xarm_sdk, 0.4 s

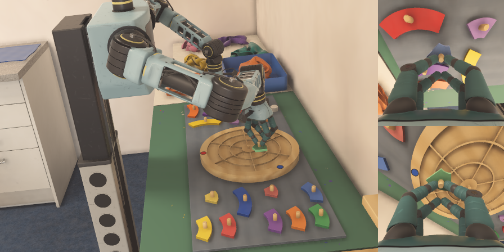R 440 -75 108, 11 -1 -99, -69 72 -8, 8, tips 19 -12 131, 19 12 131, -19 7 129, -19 -7 129. L 332 352 74, 0 0 -100, -14 -99 0, 8, tips 19 13 131, 19 -12 131, -19 -7 130, -19 8 130. Base. Camera 218 -1324 812, -1 89 -45, 99 -4 -10
right.set_servo_cartesian([439.7, -75.4, 108.5, -175.2, 4.1, -136.1])
right.set_gripper_position(59)
right.move_thumb(18.6, -11.9, 130.9)
right.move_index(18.6, 12.2, 130.7)
right.move_middle(-18.6, 6.9, 129.2)
right.move_ring(-18.6, -7.3, 129.0)
left.set_servo_cartesian([331.6, 352.0, 73.6, -179.8, 0.0, -8.1])
left.set_gripper_position(64)
left.move_thumb(18.6, 12.6, 131.0)
left.move_index(18.6, -12.0, 131.1)
left.move_middle(-18.6, -7.3, 130.1)
left.move_ring(-18.6, 7.9, 130.1)
base.move(0.0, 0.0, 0.0)

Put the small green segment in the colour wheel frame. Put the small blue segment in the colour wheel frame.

right.set_servo_cartesian([465.4, 1.1, 95.6, -176.0, 7.7, -155.4])
right.set_gripper_position(0)
right.move_thumb(18.6, -9.3, 129.8)
right.move_index(18.6, 7.7, 129.7)
right.move_middle(-18.6, 8.6, 129.3)
right.move_ring(-18.6, -7.7, 129.5)
left.set_servo_cartesian([331.6, 352.4, 73.5, -179.8, 0.0, -8.1])
left.set_gripper_position(0)
left.move_thumb(18.6, 11.1, 130.0)
left.move_index(18.6, -9.5, 130.1)
left.move_middle(-18.6, -8.6, 129.8)
left.move_ring(-18.6, 9.9, 130.1)
base.move(-0.1, -0.1, 0.0)
